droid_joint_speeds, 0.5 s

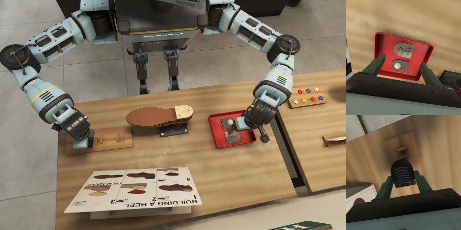R joints 124 60 -103 101 -95 89 135, 505 -387 874, -3 -16 -99, -100 9 2, 55. L joints 120 47 -91 88 -89 90 -138, 570 294 910, 0 0 -100, 1 -100 0, 90. Torso joints 381. Base. Camera 787 -106 1751, -37 12 -92, 17 98 6

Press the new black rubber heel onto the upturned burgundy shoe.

[0.22, -0.17, 0.10, 0.04, 0.24, 0.21, -0.92, 0.59, 0.00, 0.00, 0.00, 0.00, 0.00, 0.00, 0.00, 0.18, 0.001, 0.000, 0.000, 0.000]
